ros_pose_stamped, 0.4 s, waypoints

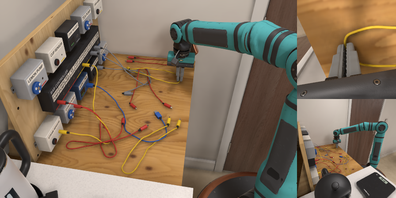R 246 -526 17, 0 1 -100, 93 -35 -1, 3. Camera 555 428 738, -13 -75 -65, -98 18 -1
pose: {position: {x: 0.2460, y: -0.5259, z: 0.0170}, orientation: {x: -0.823, y: -0.568, z: 0.000, w: 0.003}}
gripper: {position: 0.0034}

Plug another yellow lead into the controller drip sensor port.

pose: {position: {x: 0.2143, y: -0.5129, z: 0.0241}, orientation: {x: -0.823, y: -0.568, z: 0.000, w: 0.003}}
gripper: {position: 0.0000}
